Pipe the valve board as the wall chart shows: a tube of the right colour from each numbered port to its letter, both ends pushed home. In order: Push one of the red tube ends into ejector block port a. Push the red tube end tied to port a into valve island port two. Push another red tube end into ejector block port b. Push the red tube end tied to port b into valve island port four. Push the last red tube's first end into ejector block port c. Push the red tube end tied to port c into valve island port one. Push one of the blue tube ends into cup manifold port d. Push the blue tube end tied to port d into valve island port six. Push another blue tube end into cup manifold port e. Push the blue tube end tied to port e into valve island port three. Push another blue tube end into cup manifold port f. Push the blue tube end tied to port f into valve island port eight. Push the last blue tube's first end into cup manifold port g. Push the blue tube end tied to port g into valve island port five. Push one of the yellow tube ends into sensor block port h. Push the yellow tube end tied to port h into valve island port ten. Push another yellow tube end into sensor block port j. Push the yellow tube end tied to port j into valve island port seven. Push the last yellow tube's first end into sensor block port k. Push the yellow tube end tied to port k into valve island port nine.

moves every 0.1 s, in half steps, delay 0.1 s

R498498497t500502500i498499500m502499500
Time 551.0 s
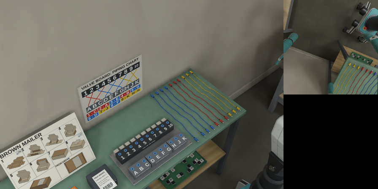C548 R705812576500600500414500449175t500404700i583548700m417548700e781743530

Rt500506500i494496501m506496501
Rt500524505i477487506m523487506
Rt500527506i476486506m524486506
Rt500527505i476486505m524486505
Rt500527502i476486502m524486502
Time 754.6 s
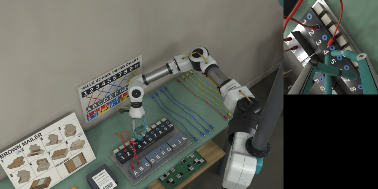C548 R487868504501594467556527579035t500553654i507504700m491496699e567771552

R513486508512570461500e475476488
R510490508512572461500
R508492504513572462500
R503494505513572462500
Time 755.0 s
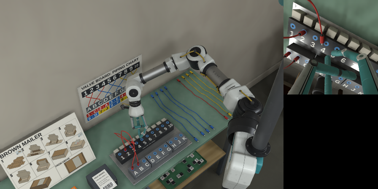C548 R489866507511595471589503545035t500553654i507504700m491496699e562766549

R501496502513570462500
R497500502513572462500
R493502497513572462500
R491504497513572462500e456506474
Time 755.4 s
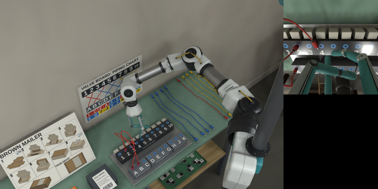C548 R489866507520594472598480504035t500553654i507504700m491496699e556765546

R489504495513570462500e454504470
R485504496512566463500e457516471
R484506494511562466500e467532476
R483508492510556472500
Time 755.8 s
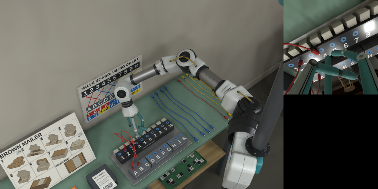C548 R488867507528591469587463469035t500553654i507504700m491496699e551766542

R480508492510550475500
R475508490507542478500
R471510488507536481500
R472508487504528485500
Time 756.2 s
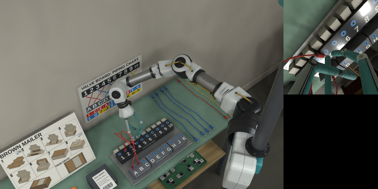C548 R484869505532588464566452442035t500553654i507504700m491496699e544772537

R475506488505522489500
hold
R494500494
R499498496500502500500
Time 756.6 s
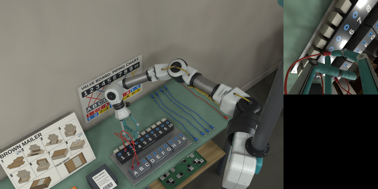C548 R480870504533587463558450435035t500553654i507504700m491496699e540774534

R501498497
hold
hold
Ri508505499m495512500
hold
